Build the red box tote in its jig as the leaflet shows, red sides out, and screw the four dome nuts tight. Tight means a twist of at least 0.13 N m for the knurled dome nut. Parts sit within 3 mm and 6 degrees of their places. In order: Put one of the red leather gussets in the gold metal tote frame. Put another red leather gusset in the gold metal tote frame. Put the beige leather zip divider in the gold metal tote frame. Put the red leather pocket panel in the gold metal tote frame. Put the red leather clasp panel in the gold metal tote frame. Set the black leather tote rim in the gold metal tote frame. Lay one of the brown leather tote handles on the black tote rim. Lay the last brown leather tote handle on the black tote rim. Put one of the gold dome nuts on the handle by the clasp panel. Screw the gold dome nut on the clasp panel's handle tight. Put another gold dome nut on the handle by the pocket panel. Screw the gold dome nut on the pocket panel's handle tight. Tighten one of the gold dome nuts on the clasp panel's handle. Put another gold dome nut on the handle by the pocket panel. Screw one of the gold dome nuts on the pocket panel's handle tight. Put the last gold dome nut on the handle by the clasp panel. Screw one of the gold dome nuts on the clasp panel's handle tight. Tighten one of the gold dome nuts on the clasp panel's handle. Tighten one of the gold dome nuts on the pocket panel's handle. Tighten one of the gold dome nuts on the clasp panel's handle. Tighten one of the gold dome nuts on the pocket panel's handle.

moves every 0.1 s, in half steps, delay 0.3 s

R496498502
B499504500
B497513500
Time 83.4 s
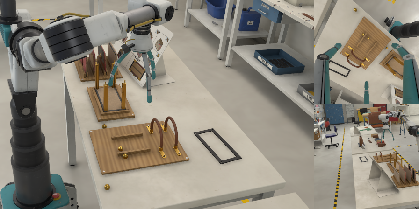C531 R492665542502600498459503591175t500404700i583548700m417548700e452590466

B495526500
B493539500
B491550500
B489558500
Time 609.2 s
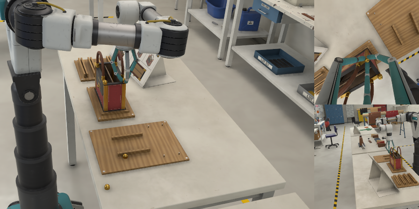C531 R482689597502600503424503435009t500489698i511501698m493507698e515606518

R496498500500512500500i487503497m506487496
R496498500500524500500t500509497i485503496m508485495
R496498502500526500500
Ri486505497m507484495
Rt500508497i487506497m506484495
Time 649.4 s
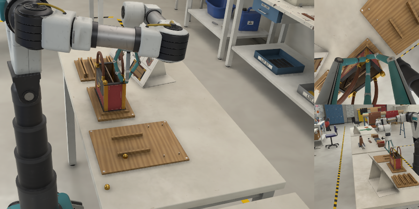C531 R481689596495600504414498450005t500493696i511497697m497508698e516608514

Ri470499488m514477489
Rt500515495i471501489m513477490
Rt500508497i485497495m508489495
Rt500501500i498500500m501499500
Rt500499500i501500500m499500500
Rt500499500i501501500m499501500
Rt500498500i501502500m498501500
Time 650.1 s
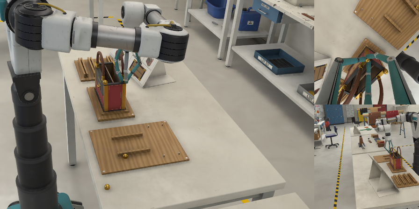C531 R481689596496600504409498460006t500493696i512496697m498509698e516608514

Rt500498500i502502500m498501500
Rt500492501i504508501m490502501
Rt500491502i503509501m489501501
Rt500492502i502509501m489500501
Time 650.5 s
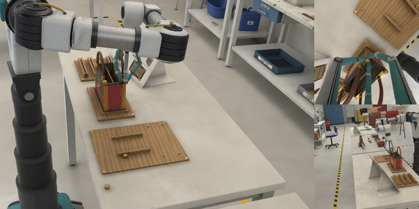C531 R481689596496600504409498460011t500490697i515498698m496511698e515608514

Ri501506501
Rm497499500
hold
Ri500501500
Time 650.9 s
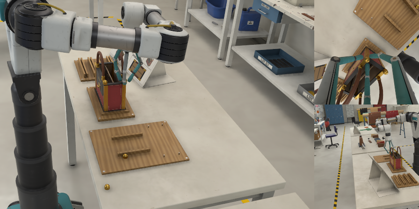C531 R481689596495600504409497460027t500480699i518507699m484511699e515608514

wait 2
R498496500504474498500
R496492500506446496500
R496492500510418493500e501488490
R496494498509400491500
R496498498509390491500
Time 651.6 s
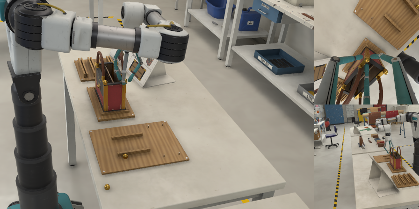C531 R481689596496600504409498458029t500480699i518510699m482511699e516608514

R496500496507392491500
R498498498506422494500
R498498500504456496500
hold
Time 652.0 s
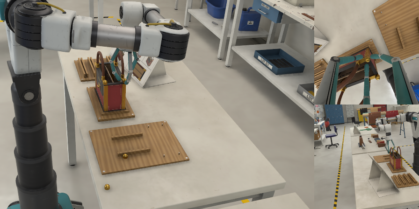C531 R482688597496600508441504419029t500480699i518510699m482511699e516606513

hold
hold
hold
R496498500t500503500i496498500m503498500
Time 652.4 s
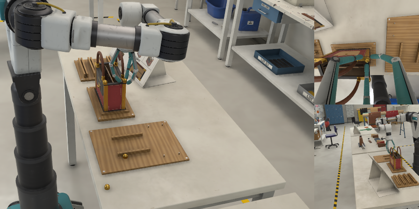C531 R482688598496600509472508404029t500480699i518510699m482511699e516606512

R496498498500502500500i495497499m505497499
Rt500501500i499500500m501499500
Rt500499500i496498500m503498500
R496498500500502500500m503498501
hold
R496498502t500502499i498499499m501499499
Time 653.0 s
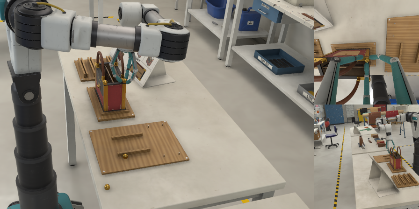C531 R482688598497600509472508404022t500481699i515508699m486508699e516606512

R496498502500502500500t500506498i493496497m505497497
Rt500510497i488493495m510494495
hold
Rt500505499m509495497
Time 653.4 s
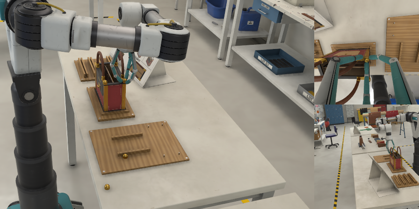C531 R482688598496600509471508405020t500480699i513508700m488507700e516606512

Rt500503500i490495497m507496498
hold
Rt500504499i488494496m509495497
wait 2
R496498502498548502500
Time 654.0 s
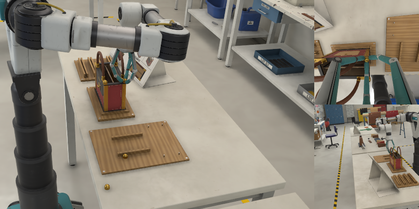C531 R482688598496600509470508405013t500486698i512507699m490506698e516606512

R496498502496594504500
R494498502495632508500e500506496
R494498502495636508500i487496496m507493497
R494498502496602506500i485499496
R496498502498558504500i484502496m505491497
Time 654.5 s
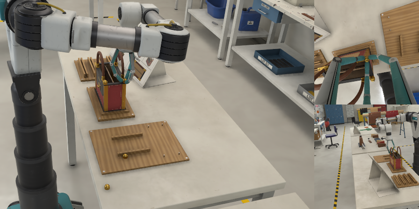C531 R482688597498600509444506417014t500486698i513505699m491508698e516607512

Ri483504496m504490497
R496498502t500505498m503490497
hold
Ri486499496m502490497
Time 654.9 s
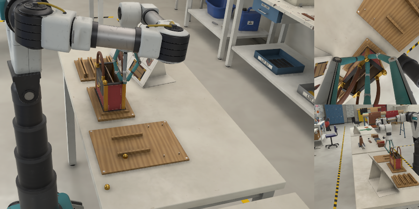C531 R481688596499600508410502457013t500485698i513505699m493508698e516607512

Rt500503499i493499498m501495499
Rt500500501i501500500m501500500
Rt500499500m500501500
Rt500499500i502502500m499501500
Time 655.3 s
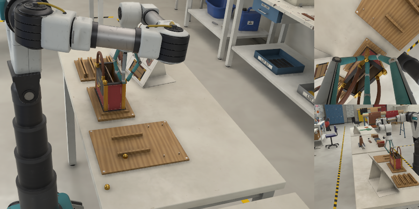C531 R481688596498600508409502458013t500485698i512506699m492507698e516608512

Rt500498500i501502500m498501500
Rt500497500i502502500m497501500
hold
Rt500498500i503502500m494502500
Rt500499501i502502500m494501501
Rt500499501
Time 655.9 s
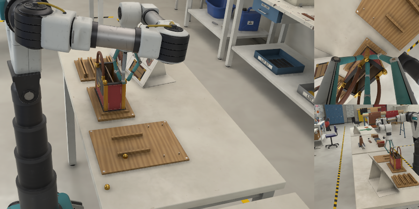C531 R481688596498600508409502458020t500482698i515508699m490509698e516608512

Ri501501500m497500501
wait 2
R498498502498476500500m499500500
R500498502498454500500t500499500
R500496504496434502500
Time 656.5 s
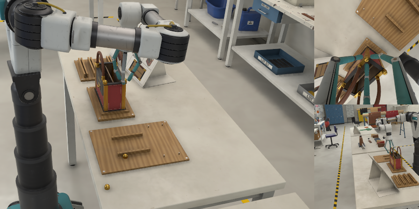C531 R481688596498600508409502458028t500480699i518510699m483510699e516608512

R502496504496430502500
R500498504496448502500
R498498502498470500500
hold
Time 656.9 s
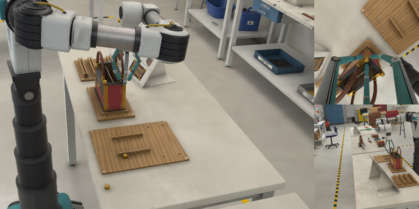C531 R481688596497600507419501441029t500479699i518510699m482511699e516607513

hold
hold
hold
Rt500504500i496498500m503498500
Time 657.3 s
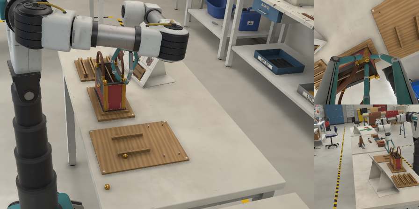C531 R482688597494600504435499424029t500479699i518510699m482511699e515607515

R496498502500502500500t500503499i495498498m505497498
Rt500501500i499500500m501499500
Rt500504501i497498501m503498501
R498498502500502500500t500503501i498499501m502499501
Rt500504500i496498500m504498500
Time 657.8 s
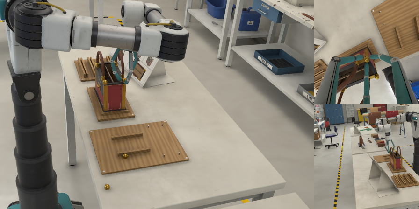C531 R482688597495600504435500424023t500482699i515509699m484509699e515607515

R498498500500502500500t500502499i497498499m503498499
R496500500500502500500t500505498i492495497m507496497
Rt500508497i488493495m511494495
R496500502500502500500t500506498i490494496m508495497
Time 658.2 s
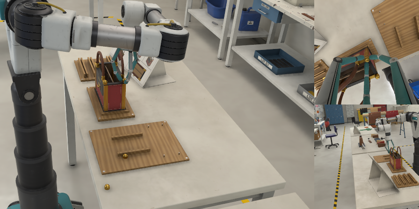C531 R482688597494600504434500425018t500485700i514508700m487507700e515607515

Rt500503499i493496497m505497498
Rt500503499
hold
hold
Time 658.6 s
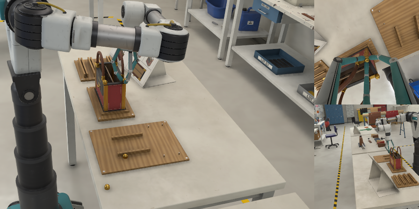C531 R482688597494600504433499426013t500487698i512507699m489506698e515607514

hold
R496500502
hold
hold
Rt500504499i491495497m506498498
Rt500505499i490494497m507497498
Rt500506498i489493496m508496497
hold
Ri488493496m508495497
hold
R498500502
R498502502
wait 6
Ri489492496m509496497
hold
hold
hold
hold
hold
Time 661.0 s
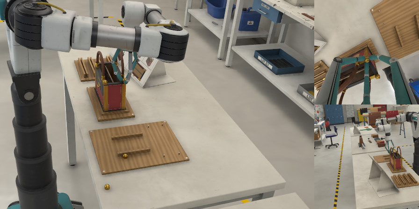C531 R482689597494600504433499426013t500488698i513507699m490506698e515608515

hold
hold
R498504502
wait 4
R496506502
R496508500
Ri488494496
hold
hold
R498502502
R498498502
Ri489492496
hold
hold
R496498500
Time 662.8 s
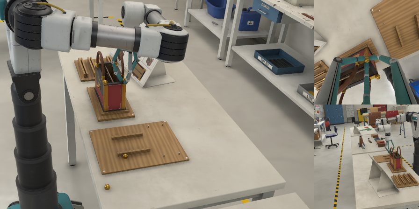C531 R482689597494600504433499426013t500488698i512508699m490506698e515608515

hold
hold
R498498502
hold
Rt500503499i492494497m504499499
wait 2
R496496502m506498498
Rt500504499i490494496m507497497
Rt500505499i489493496m509496497
R496496502
Rt500504499i491494497m506497498
Rt500503499i492495497m504498499
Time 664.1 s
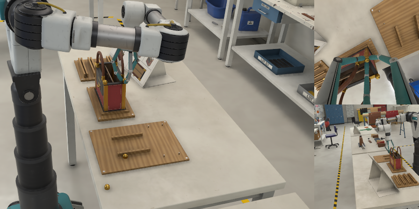C531 R482688597494600504433499426013t500487698i513507699m490506698e515608515

hold
Ri491495497
Rm506497498
hold
Rt500505498i490494496m507497497
R496494502t500503499i491494497m504498498
hold
hold
Rt501504499i490494496m506497498
Rt501505498i489493495m507496497
Rt501506498i488493495m509496497
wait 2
Rm508496497
hold
R498498500
R498500500t500504499i492495497m505498498
Rt500501500i497498499m502499500
R496500502500502500500t500499500i501500500m499500500
Rt500499500i501501500m499501500
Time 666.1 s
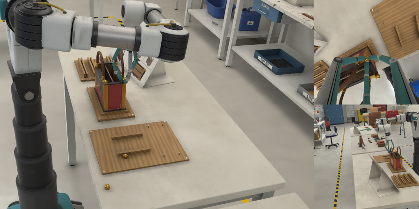C531 R482688597494600504433499426013t500487698i513507699m490506698e515607515

Rt500498500i501501500m499501500
Rt500497500i501501500m498501500
Rt500497500i503502500m497502500
hold
